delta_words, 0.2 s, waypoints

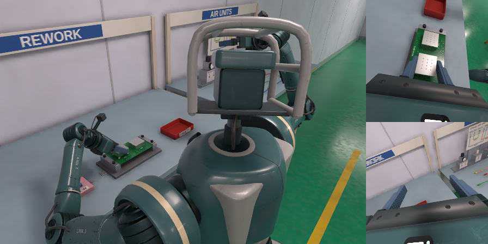R 202 224 1054, -56 26 79, 83 6 56, 110. L -242 585 835, 49 66 57, 75 0 -66, 46. Base. Camera 655, 1 49 87, 100 -1 0

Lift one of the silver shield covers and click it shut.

R right 0 L down 13 near 1 tipaway 0 close 10 B500500500
